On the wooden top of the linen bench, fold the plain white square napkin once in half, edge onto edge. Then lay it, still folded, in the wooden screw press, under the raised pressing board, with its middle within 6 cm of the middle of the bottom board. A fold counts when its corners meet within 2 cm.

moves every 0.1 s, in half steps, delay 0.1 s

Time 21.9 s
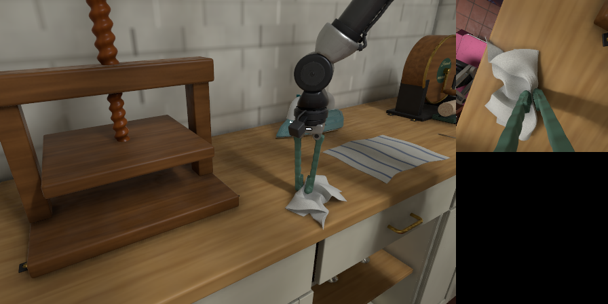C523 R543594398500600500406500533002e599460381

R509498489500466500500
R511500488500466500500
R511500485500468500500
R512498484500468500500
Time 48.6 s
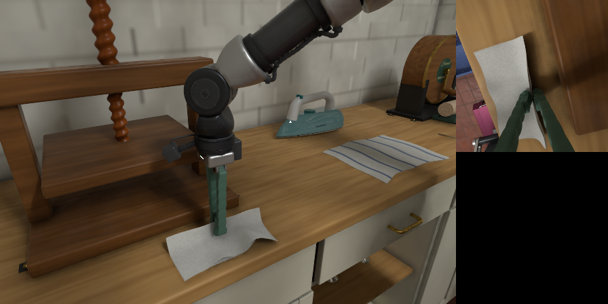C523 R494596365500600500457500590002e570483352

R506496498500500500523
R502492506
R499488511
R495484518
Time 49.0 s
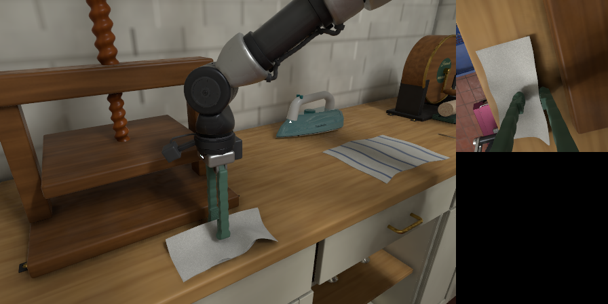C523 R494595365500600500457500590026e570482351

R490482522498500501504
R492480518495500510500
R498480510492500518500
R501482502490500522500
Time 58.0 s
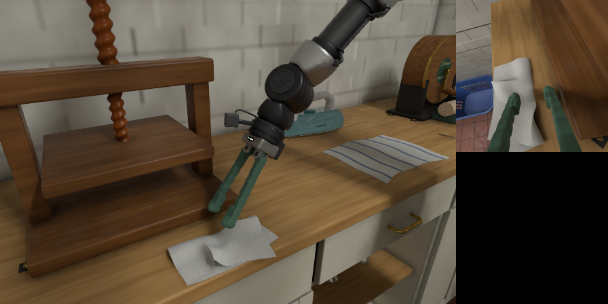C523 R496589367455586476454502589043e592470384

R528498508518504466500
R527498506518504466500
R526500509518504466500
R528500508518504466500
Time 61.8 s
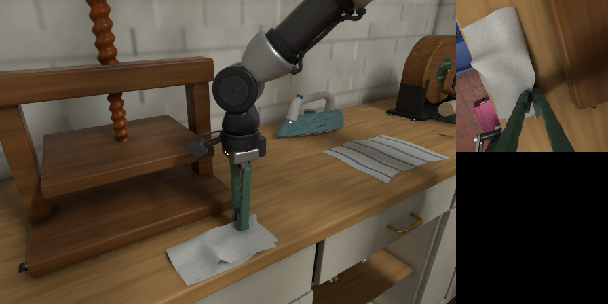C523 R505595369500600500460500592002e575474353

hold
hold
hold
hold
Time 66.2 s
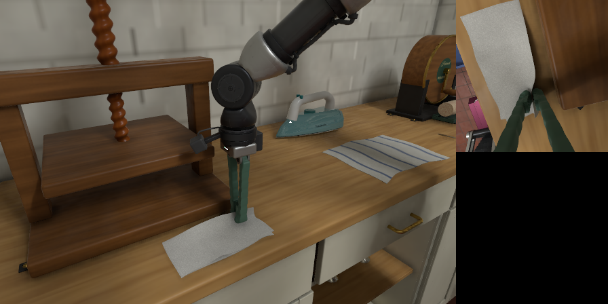C523 R504596375500600500454500589002e575476357

hold
hold
hold
R503498500
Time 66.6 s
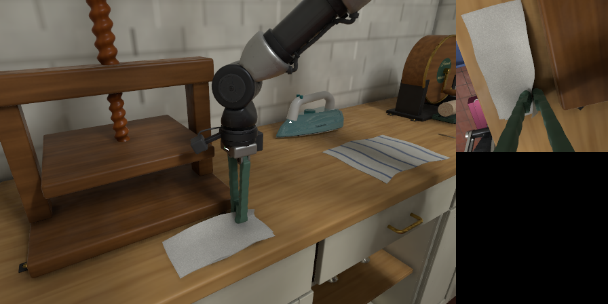C523 R504596375500600500454500589002e575476357

hold
hold
hold
hold
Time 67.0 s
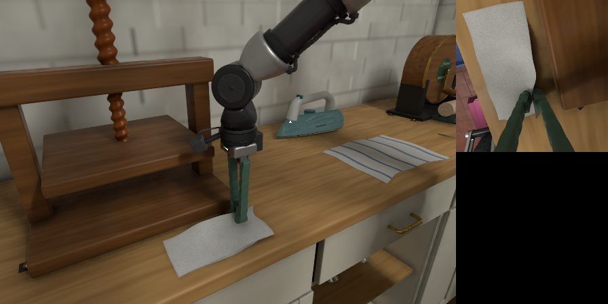C523 R504595375500600500454500589001e575476357

R497496503500502500500
R497498503
R501500502500500500500
hold
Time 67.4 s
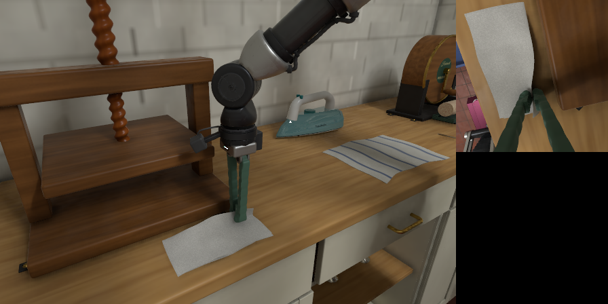C523 R504595375500600500453500588002e575476357

hold
hold
R503500500501498502500
hold
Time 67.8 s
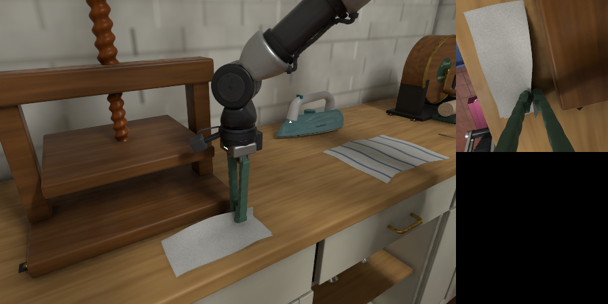C523 R504595375500600500453500588002e575476357

hold
R503498503
hold
hold
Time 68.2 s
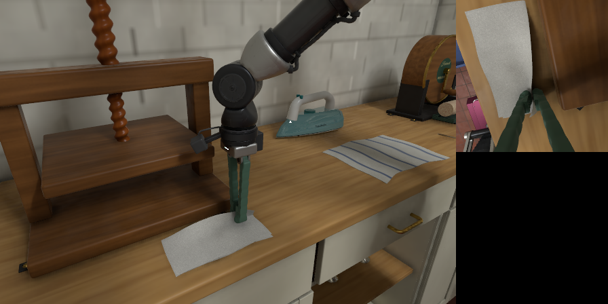C523 R504595375499600501454499589002e575476357

hold
hold
hold
hold
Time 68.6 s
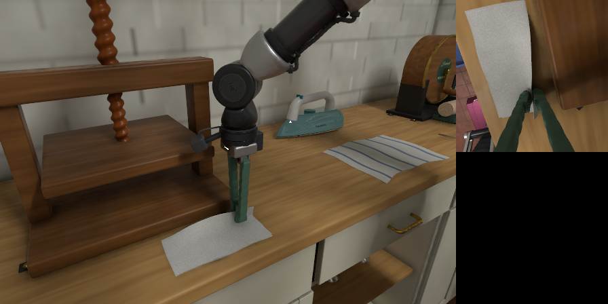C523 R504595375499600501454499589002e575475357

hold
hold
hold
hold
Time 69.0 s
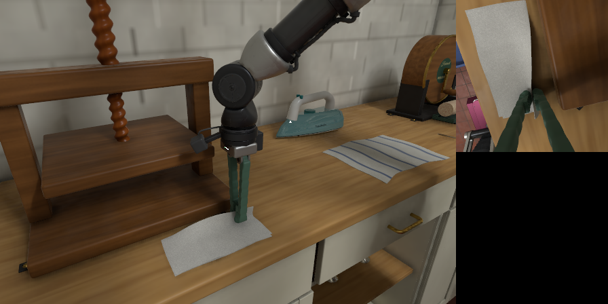C523 R504595375499600501454499589002e575476357

R504498502500500500511
hold
hold
hold
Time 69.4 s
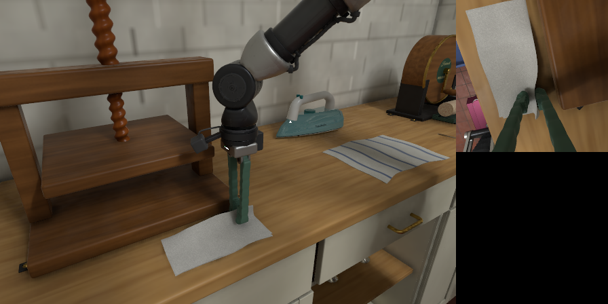C523 R504595375499600501454499589013e575475357

R501498502497500503500
R500498500494500511500
R500498500490500519500
R499498498486498526500
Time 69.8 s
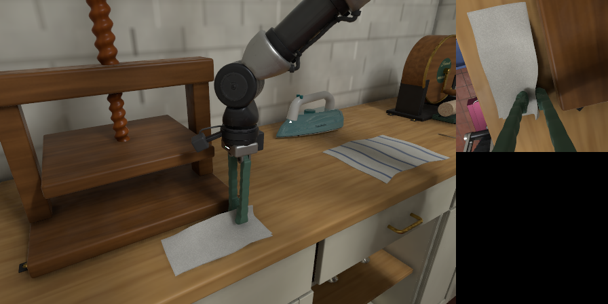C523 R503595375494600498454499589013e578473360

R499498498483498529500
R499500498481498530500
R497498500481498533500
R497496500481498533500
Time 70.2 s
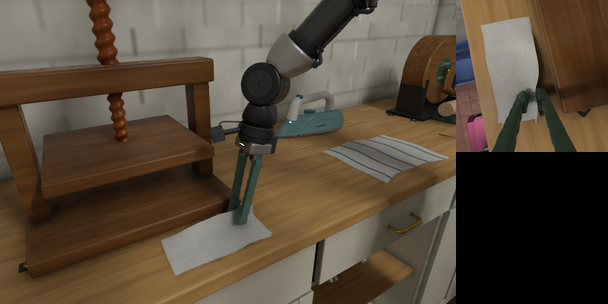C523 R502595374473595486452500588013e587470376

R499496498481500533500
R499498498481500533500
R499498498481498533500
R498496501481498533500
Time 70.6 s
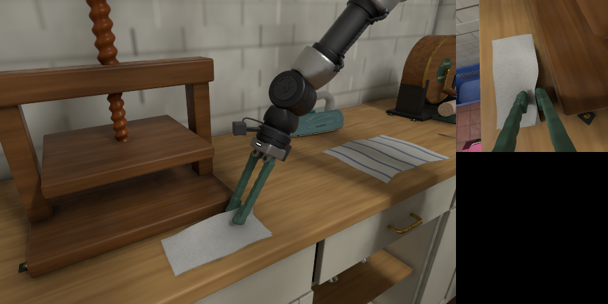C523 R502595373454586476452499588013e596474392

R498496501481498530500
R500496500484498524500
R500496500489498521500
hold
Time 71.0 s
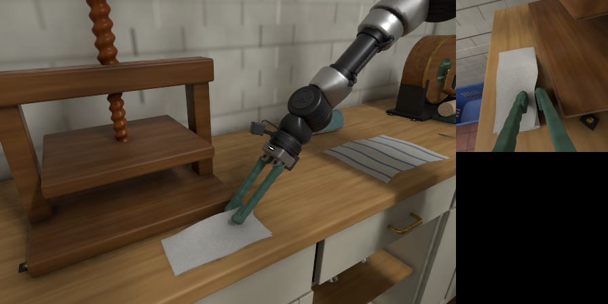C523 R501594373437570465451499587013e612493416

hold
R503498500498500501500
R503500500498500501494
hold
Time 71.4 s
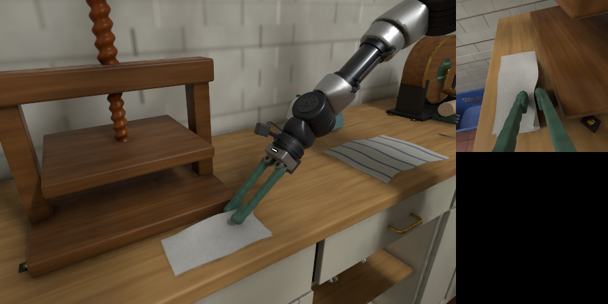C523 R500594373435567464451499587013e613495417

hold
hold
R503498500500500500495
hold
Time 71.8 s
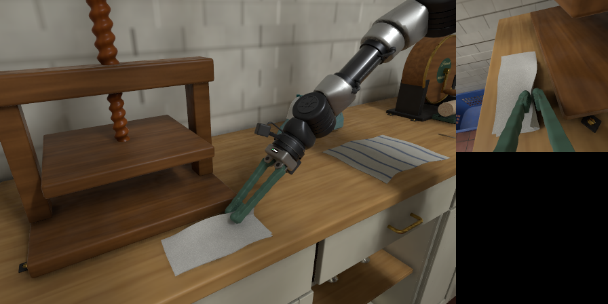C523 R501594373435566464451499587002e613495417

R504500499
R506500498
hold
R503498500
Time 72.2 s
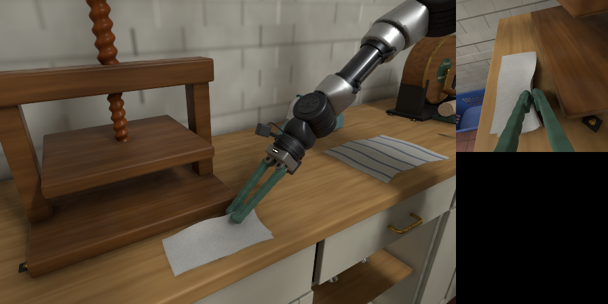C523 R501594372435566464451499587001e613495417

hold
hold
hold
hold
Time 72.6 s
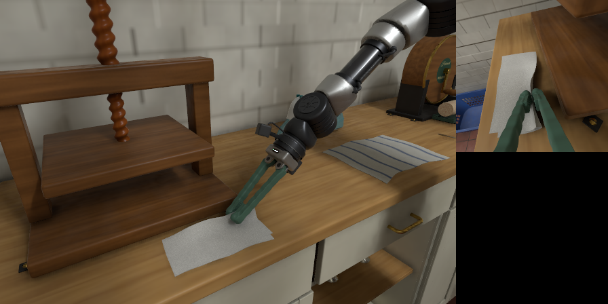C523 R501594372435566464451499587001e613495417

hold
hold
hold
hold
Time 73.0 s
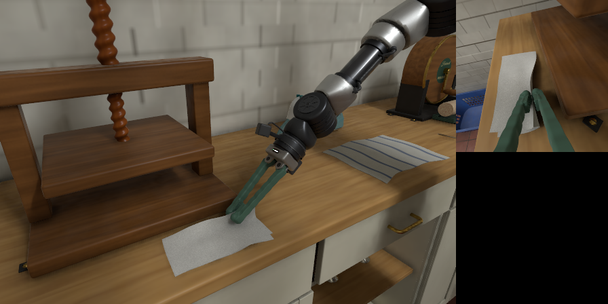C523 R501594372435566464451499587001e613495417

hold
hold
hold
hold
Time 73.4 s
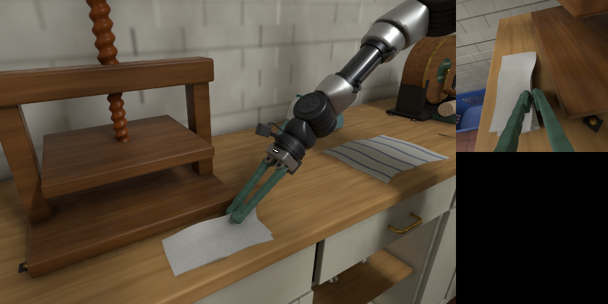C523 R501594372435566464451499587001e613495417

hold
hold
hold
hold
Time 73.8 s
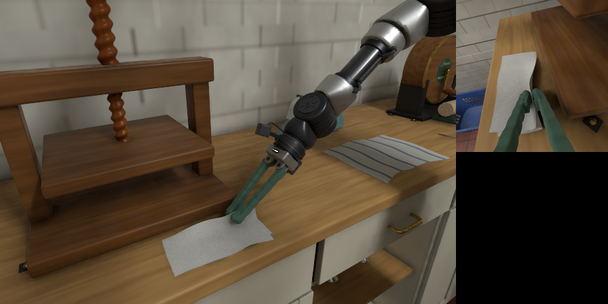C523 R501594372435566464451499587001e613495417

hold
hold
hold
R501500502500502500500
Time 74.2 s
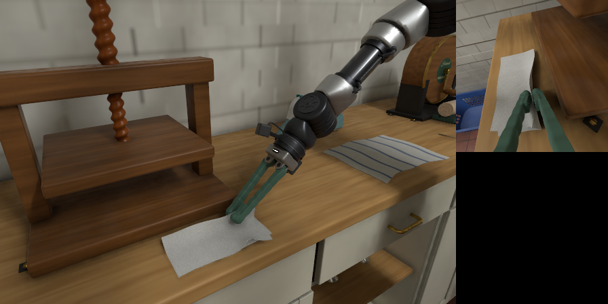C523 R501594372435566463450499587001e613495417

hold
hold
R504498502
hold
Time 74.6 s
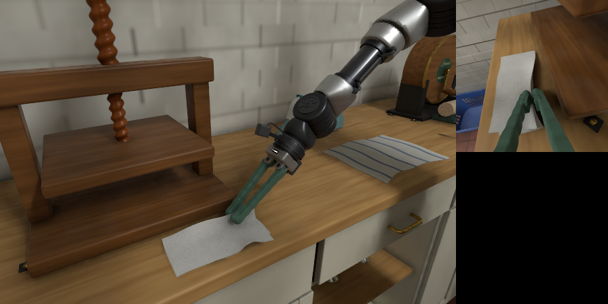C523 R501594372435566464451499587001e613495417

hold
hold
hold
hold
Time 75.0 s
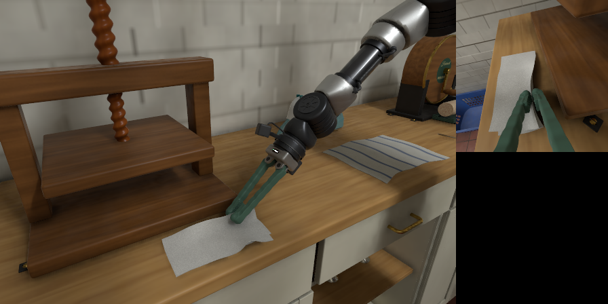C523 R501594372435566464451499587001e613495417

hold
hold
hold
hold
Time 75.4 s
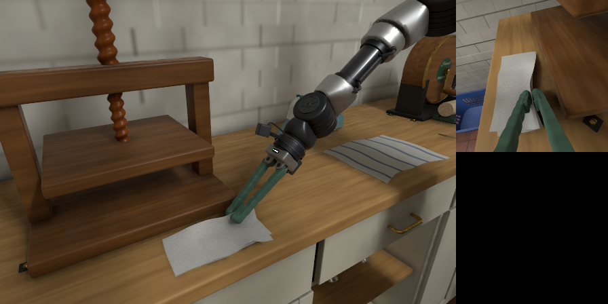C523 R501594372435566464451499587001e613495417

hold
hold
hold
hold
hold
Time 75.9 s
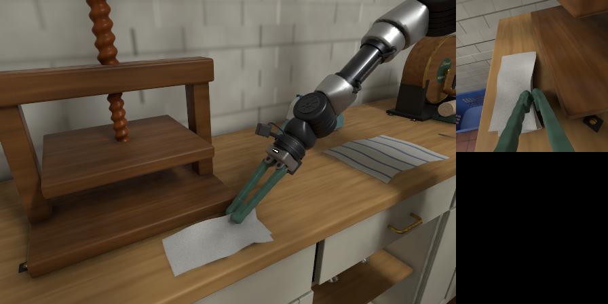C523 R501594372435566464451499587001e613495417

hold
R489478499500496500500
R473458497500494500500
R463452498
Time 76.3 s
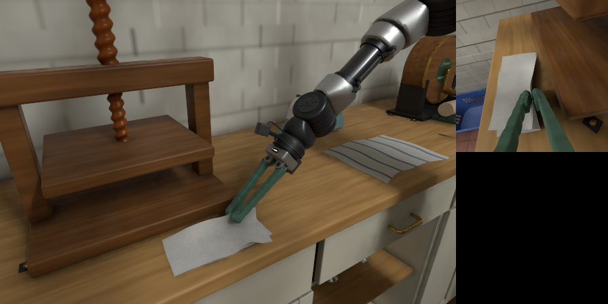C523 R499591372435566463450499586001e611492415

R458456507500498500500
R457470527500502500500
R456486541498508501500
R457496548498514501500
